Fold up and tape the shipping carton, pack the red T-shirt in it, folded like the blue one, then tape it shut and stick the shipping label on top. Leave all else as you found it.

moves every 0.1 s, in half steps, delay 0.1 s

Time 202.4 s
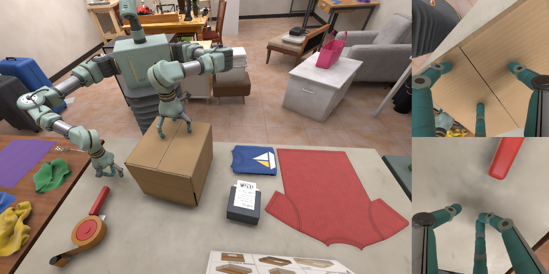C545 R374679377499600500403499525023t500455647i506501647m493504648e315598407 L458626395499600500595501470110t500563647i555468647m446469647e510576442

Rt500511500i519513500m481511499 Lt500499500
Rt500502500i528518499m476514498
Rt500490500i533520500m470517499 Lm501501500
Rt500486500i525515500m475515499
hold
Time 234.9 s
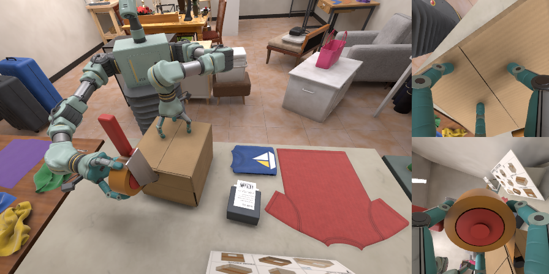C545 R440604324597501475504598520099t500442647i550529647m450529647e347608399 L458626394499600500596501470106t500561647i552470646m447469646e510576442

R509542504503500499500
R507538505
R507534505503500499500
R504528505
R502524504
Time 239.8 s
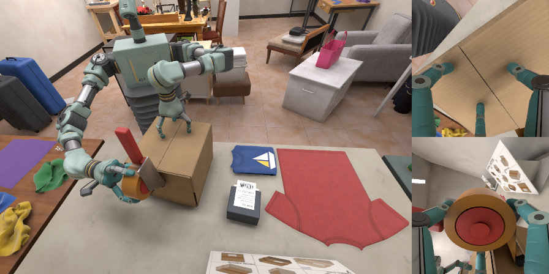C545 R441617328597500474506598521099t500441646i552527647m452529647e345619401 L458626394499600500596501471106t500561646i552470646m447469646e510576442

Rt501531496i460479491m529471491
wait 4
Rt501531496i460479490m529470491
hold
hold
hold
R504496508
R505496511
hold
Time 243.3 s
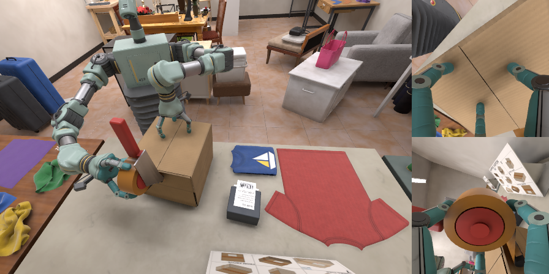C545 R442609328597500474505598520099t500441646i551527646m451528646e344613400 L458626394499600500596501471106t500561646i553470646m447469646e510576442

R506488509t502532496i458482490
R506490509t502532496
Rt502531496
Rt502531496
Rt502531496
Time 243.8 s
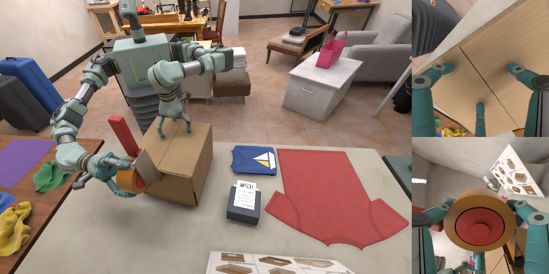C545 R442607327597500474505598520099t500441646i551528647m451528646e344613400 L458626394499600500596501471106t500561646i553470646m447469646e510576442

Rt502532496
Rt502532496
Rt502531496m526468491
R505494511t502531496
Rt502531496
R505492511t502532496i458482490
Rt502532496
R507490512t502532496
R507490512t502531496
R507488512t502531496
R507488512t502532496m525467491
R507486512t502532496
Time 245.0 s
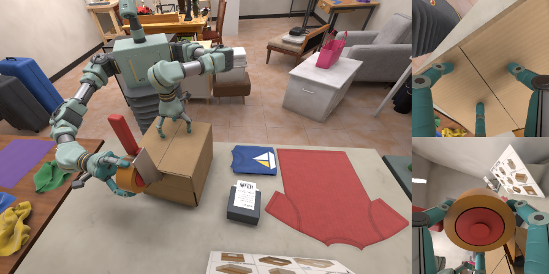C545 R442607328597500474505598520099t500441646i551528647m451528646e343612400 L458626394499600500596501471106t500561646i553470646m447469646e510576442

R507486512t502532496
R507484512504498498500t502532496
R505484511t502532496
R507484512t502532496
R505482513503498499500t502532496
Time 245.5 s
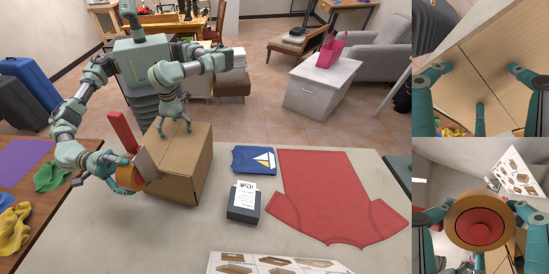C545 R442605328597500474505598519099t500441646i550528647m450527646e343611400 L458626395499600500596501471107t500561646i554470646m447469646e510576442

R506482516t502532496
R506482519500498500500t502532496
R508486520t502532496
R509492518500498500500t502532496i463480491m529471492
R511492520499498502500t502532497m531473493
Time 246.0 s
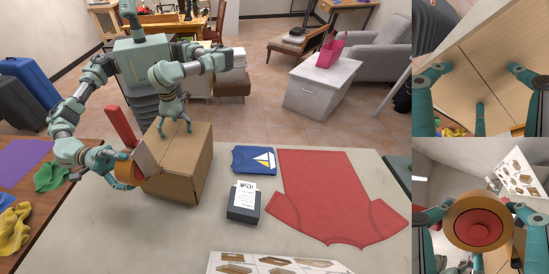C545 R442601330597500474505598517099t500440646i546530647m447524646e342610400 L459626395499600500596501471107t500562646i554470646m447469646e510576442

R504488515496500502500t501532496i470475491m536477493
R503486517494500501500t501533496i471474491m537479493
R503488517t501533496i471473491
R503490517494500501500t501533496i471472491m537479494
R503492517t501532496i471471491m538480494
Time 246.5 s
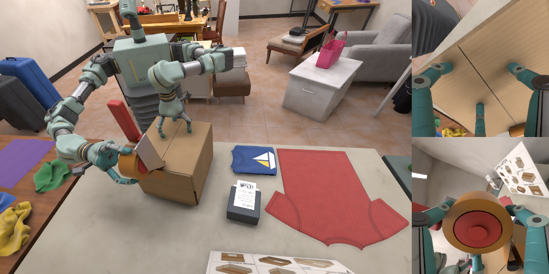C545 R443600333597500475504599515099t500441646i542532646m443523646e340609400 L459626395499600500596501470107t500562646i554469646m447469646e510576442

R505494518494500501500
R506494519494500501500t501532496i471471491
R506494516
R505494518496500502500t501532496i470470490m536479493
R505494518
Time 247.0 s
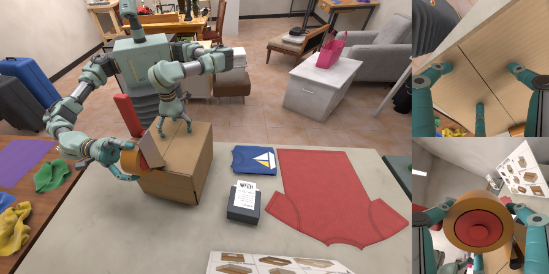C545 R444600336597500475503599511099t500441646i546530647m446525646e338609400 L459626395499600500596501470107t500562646i554469646m447469646e510576442

R505494518496500502500t501531496m536480493
R505496518496500499500
R506496516496500499500
R506498516497500501500
R506498516496500502500i468470490m535480493
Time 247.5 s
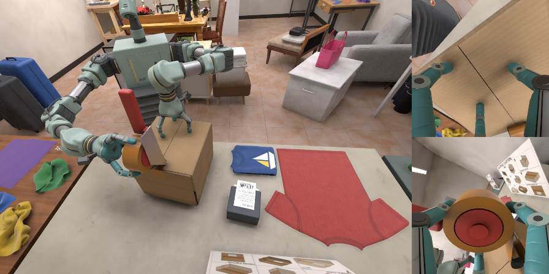C545 R445599340597500475503600508099t500441646i548529647m448526646e336609401 L459626395499600500596501470107t500562646i554469646m447469646e510576442

R505498518
R505496518
R505496518497500501500
R505496518
R505496518494500501500
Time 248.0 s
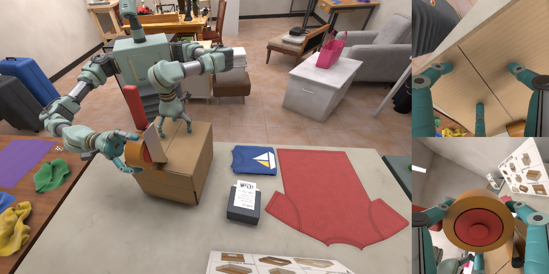C545 R446599343597500475502600507099t500440646i549528647m449526646e334608401 L459626395499600500596501470107t500562646i554469646m447469646e510576442

R506498516
R506498516i468471490m534481493
R504498515497500501500
R504498515
R504498515497500501500
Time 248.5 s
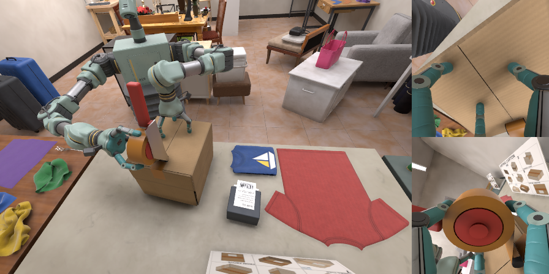C545 R447599345597500475501600505099t500440646i549527647m449527646e333608401 L459626395499600500596501470107t500562646i554469646m447469646e510576442

R504498515
R504498515497500501500
R504498512
R503498509
R503498509
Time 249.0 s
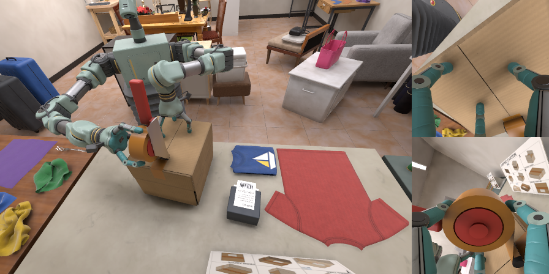C545 R447599348597500475501600504099t500440646i550527646m450527646e332607401 L459626395499600500596501470107t500562646i554469646m447469646e510576442

R503498509
R504498508
R503498507497500501500
hold
R503498507
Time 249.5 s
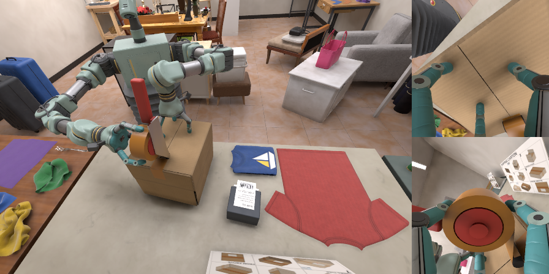C545 R447598349597500475501600504099t500440646i550527646m450527646e332606401 L459626395499600500596501470107t500562646i554469646m447469646e510576442

hold
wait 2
L501500503
L502500504
L502490504
L502480504501498503500m499500500
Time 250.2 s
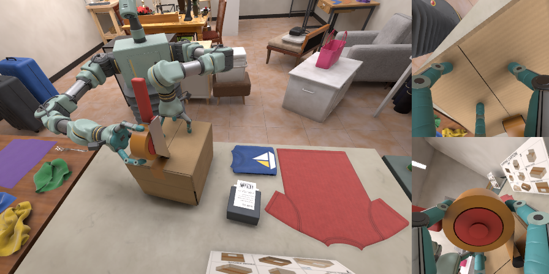C545 R448599349597500475501600503099t500440646i550526646m450527646e331606401 L459626395499600500595501470108t500562646i554469646m447469646e510575442

L503472502500496507500
L506470502500492514500t500501500i501499500m499500500
L510472500500490522500
L514474497499488526500
L517474497500486529500
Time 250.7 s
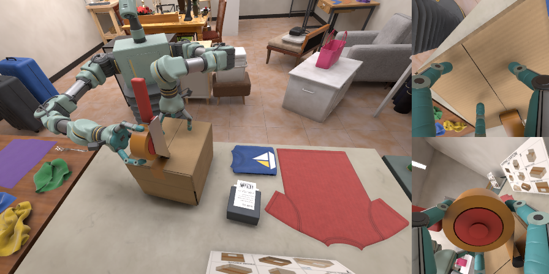C545 R448599349597500475501600503099t500440646i550526647m450527646e331606401 L459621394490599500596510475110t500563647i555468646m446469647e514576445

Ri468472490m532480493 L519474496501484530500
L523474494500484532500
L527478492500484532500
L529482493499484533500
L531484494499484533500
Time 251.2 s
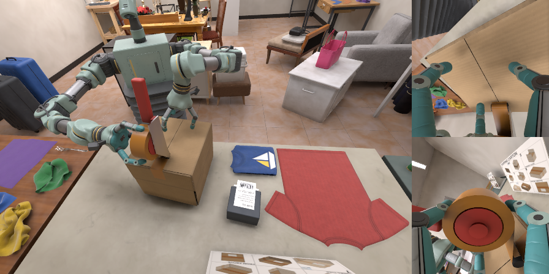C545 R448599349597500475501600503099t500440646i550526646m450526646e331606401 L463616393468595498594531486110t500563647i555468646m446469647e521582450

R501498503 L533486494499484533500
L532490493500484532500
L531492494502484533500
L531494494500484532500
L529498496499484533500
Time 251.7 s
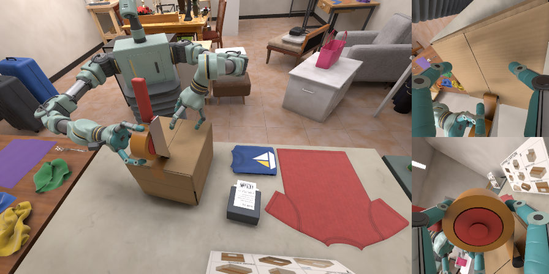C545 R448599349597500475501600503099t500440646i550526646m450526646e331606401 L469613391449585493586551495110t500563647i555468646m446469647e527588454

L529500496499484533500
L529500496500486532500
L531500497500486532500
L531500497500486532500
L531500497500484532500
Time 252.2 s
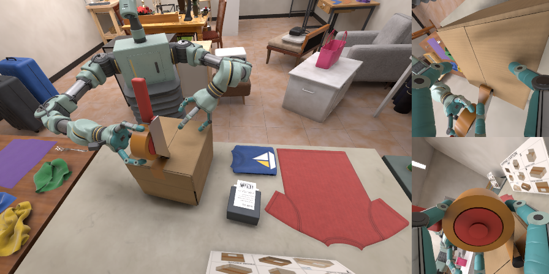C545 R448599349597500475501600503099t500440646i550526646m450526646e331606401 L475613389431571486571570504110t500563647i555468646m446469647e532598460

L530502499500484529500
L530502499500486529500
L527502499499488526500
L524502500500490522500
L520504499500492517500
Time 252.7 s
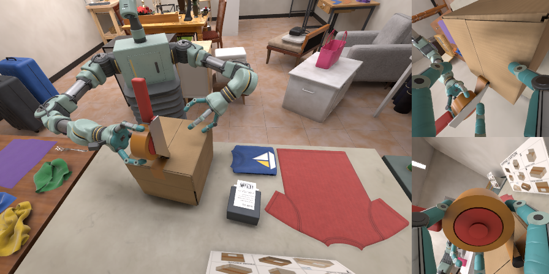C545 R448599349597500475501600503099t500440646i550526646m450526646e331606401 L482613388418553477552585511109t500562647i555468646m446469647e536608467

L514504500500492514500
L510502500500494510500t500504500
L506502502t500505500
L503500502501498503500t500507499
hold
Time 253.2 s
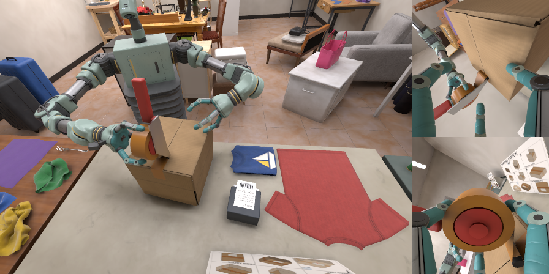C545 R448599350597500475501600503099t500440646i550526646m450526646e331606401 L484613388415546474544589513107t500559647i555468646m446469647e536611469

Lt500508499
L499502502t500509499
hold
Lt500510499
L499504502
L499506502t500511499
L499508502t500511499
L499510502t500512499
hold
Lt500514498
Lt500515498
L499510502t500516498
hold
Lt500517497
Lt500518497
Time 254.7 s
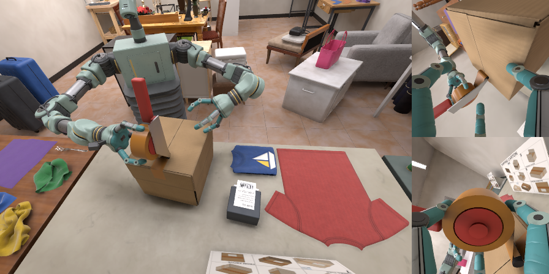C545 R448599350597500475501600503099t500440646i550526646m450526646e331606401 L485613388415545473543589513108t500560647i555468646m446469647e537611469

Lt500519497
hold
Lt500520496
Lt500521496
hold
Rt500534496m532479493 Lt500522496
R501498503
Lt500523495
R501498506 L500510500
Lt500523495
R502498508 Lt500523495
R502498508497500501500
R502498511
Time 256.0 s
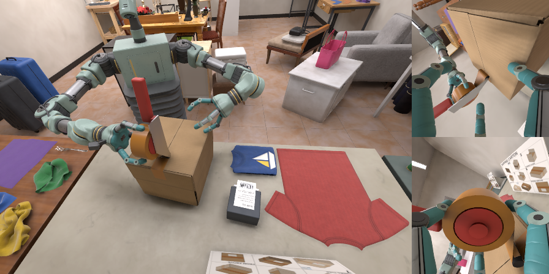C545 R448599350597500475501600503099t500440646i550526646m450526646e331606401 L484613388415545473543589513109t500562647i555468646m446469647e537611469

R504498512 L499510502t500523495
R504498512496500502500
R505498513
R504498515494500501500
R505498518 L501512503
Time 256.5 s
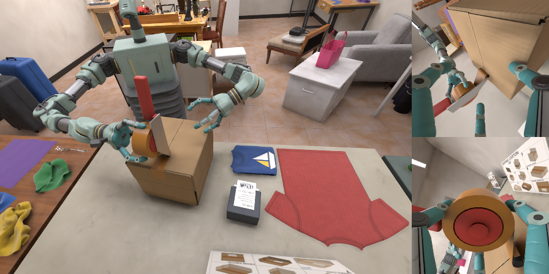C545 R448598352597500475500600502099t500440646i550526646m450526646e330605401 L484612387415545473543589513110t500564647i555468646m446469647e537610469

R505498518494500501500 L501510503
R504498519
R505496521494500501500 Lt500521494
R506496523494500501500
R509496526494500501500
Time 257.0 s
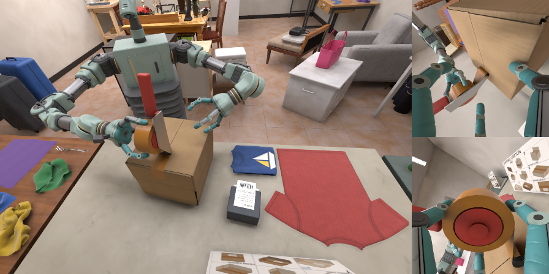C545 R449598356597500475500600499099t500440646i550526646m450526646e329602402 L484612387415545473543589513111t500565646i555468646m446469647e537610469

R508496527494500501500 L501510503
R510496528493500503500 Lt500519496
R509496530493500503500
R509496530493500503500 Lt500518496
R509496530493500500500
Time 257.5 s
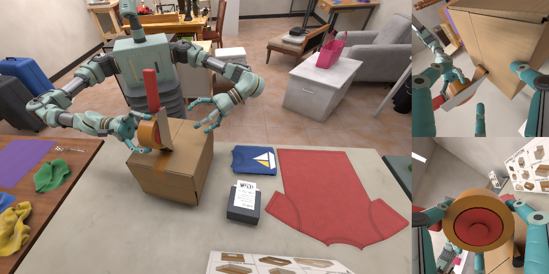C545 R451598361597500475498600495099t500440646i550526646m450526646e328596402 L484612387415545473543589513112t500566646i555468646m446469647e537610469

R509496530493498500500 Lt500517497
R509496530493498503500
R509496530493500503500
R509496530493500503500 Lt500516497
R509496530493500500500
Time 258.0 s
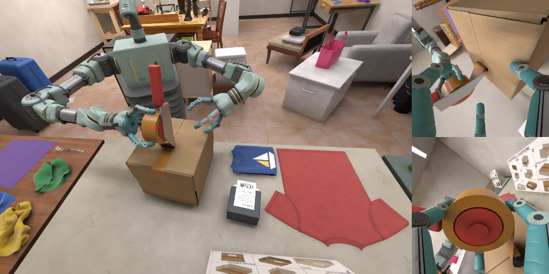C545 R452597366597500475497600491099t500440646i550526646m450527646e328592402 L485612387415545473543589513111t500565646i555468646m446469647e537610469

R509496530494500501500t500534497i468474491m531478494
R509496530493500503500 Lt500516497
R507496532493500503500 Lt500515497
R507496532492500502500
R509496530493500500500 Lt500514497
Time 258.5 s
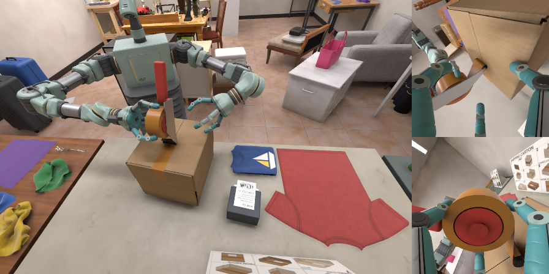C545 R454597372597500475496599486099t500439646i550526646m450526646e328586402 L485612387415545473543589513111t500565646i555468646m446469647e537610469

R509496530493500500500
R507496529494500501500 Lt500514498
R506496531493500503500 Lt500513498
R506496531493500503500m530477493
R507498532493500503500
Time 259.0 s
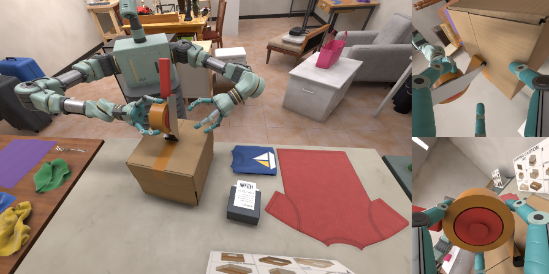C545 R455597379597500475495598481099t500439646i550526646m450526646e330580402 L485612387415545473543589513110t500564647i555468646m446469647e537610469

R509498530492500502500 Lt500513498
R509498530 L498510503
R507498529494500501500
R507498529494500501500 Lt500513498
R507498529492500502500
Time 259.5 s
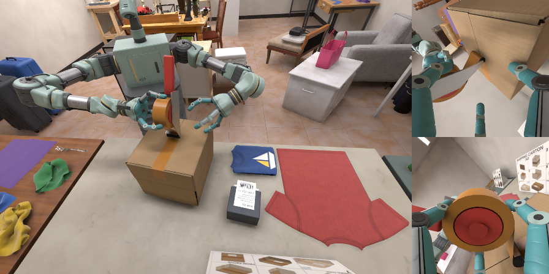C545 R457597385597500475493597476099t500439646i550525646m450526646e332576402 L485612387415545473543589513110t500563647i555468646m446469647e537610469

R507498529
R507498529493500503500
R507498532493500503500 Lt500513497
R507498532493500503500
R507498529493500500500 L499510502
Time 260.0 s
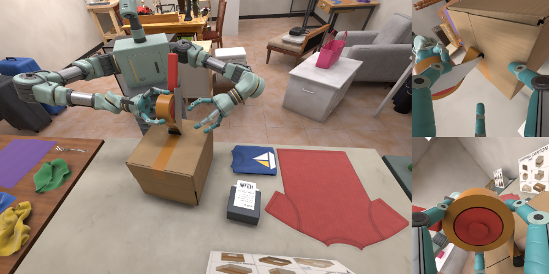C545 R458597390597500475492595471099t500439646i550525646m450526646e335573402 L485612388415545473543589513110t500563647i555468646m446469647e537610469

R507498529494500501500
R507498529494500501500
R506498531493500503500i467476491m529476493 Lt500514498
R507498529492500502500
R507498529e520488499 L498510503
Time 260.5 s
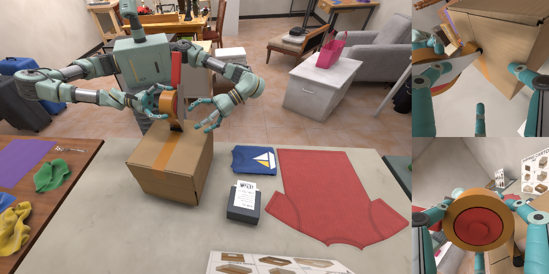C545 R460597396597500475491594466099t500439646i550525646m450526646e338571402 L485613387415545473543589513109t500562646i555468646m446469647e537611469

R507498529494500501500
R507498529494500501500 Lt500515498
R507498529492500502500
R509498530492500502500
R507498532493500503500
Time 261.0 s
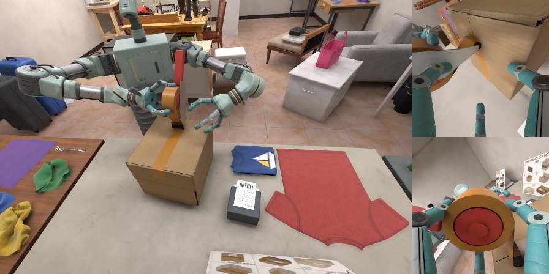C545 R461597401597500474489591461099t500439646i550526646m450526646e342568402 L485613388415545473543589513109t500561646i555468646m446469647e537611469

R507498529494500501500 Lt500516498
R505498528494500501500
R505498528493498500500
R505498525494500501500 Lt500517498
R505498525494500501500
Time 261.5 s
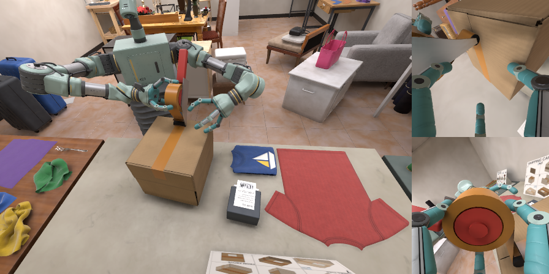C545 R463598407597500475488589456099t500439646i550526646m450526646e346566402 L485613388415545473543589513109t500561647i555468646m446469647e537611469

R505498525494500501500
R504500522494500501500
R504498519 Lt500518496
R504498519497500501500
R505498518497500501500
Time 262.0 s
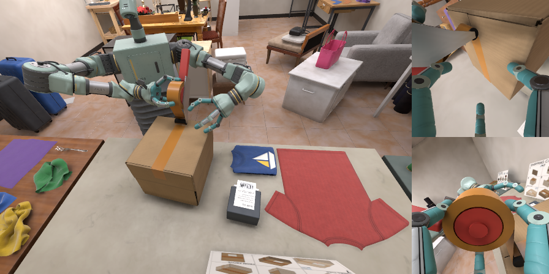C545 R464598412597500475487587452099t500439647i550526646m450526646e350564402 L485613388415545473543589513109t500561647i555468646m446469647e537611469

R503498517 Lt500518496
R503498514497500501500 Lt500518496
R501498513 Lt500519496
R502498511498500499500t501534496i467476491m529475493
R502498511498500499500 L499510502
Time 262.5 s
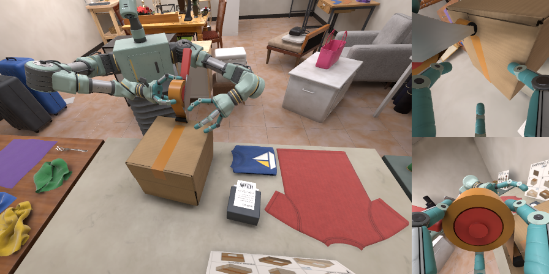C545 R465598415597501475486585450099t500439647i550526646m450526646e352564402 L485613388415545473543589513109t500562646i555468646m446469647e537611469

hold
R500498507
R499498504500500500500 Lt500519497
hold
hold
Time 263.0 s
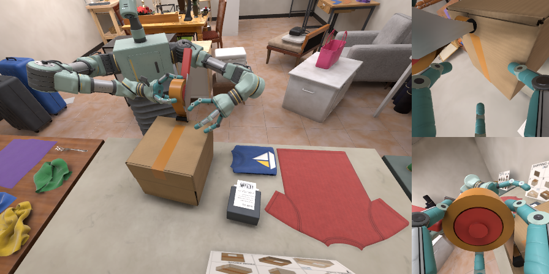C545 R465598416597500475486585448099t500439646i550526646m450526646e354564402 L485613388415545473543589513109t500562646i555468646m446469647e537611469

hold
R499498502 Lt500519496
hold
R497500501 L499510502
R496500499
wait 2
Lt500519496
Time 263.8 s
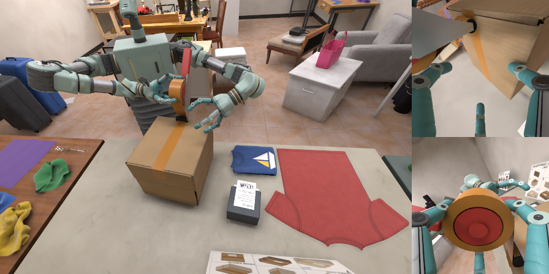C545 R465598416597500475486584448099t500439646i550526646m450526646e353564402 L485612388415545473543589513110t500563647i555468646m446469647e537611469

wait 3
R501500503
R501500506500500500500
R500500507
R500500510497500501500 L499510502t500519496
R502500511497500501500
R503500514497500501500
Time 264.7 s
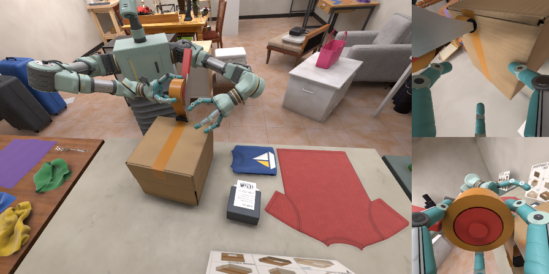C545 R465598417597500475486583446099t500439646i550526646m450526646e354564402 L485612388415545473543589513110t500563647i555468646m446469647e537611469

R503500517497500501500
R504502519494500501500t501535496i467477491m528474493
R504502519494500501500
R505502518494500501500e521496502
R505504518494500501500
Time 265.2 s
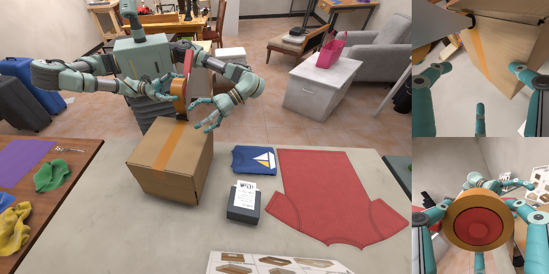C545 R466599421597500475485580442099t500439646i550525646m450526646e358563402 L485612388415545473543589513110t500563647i555468646m446469647e537610469

R505504521494500501500
R505504521493500503500
R504506519493500503500
R504508519493500503500
R502508518494500501500
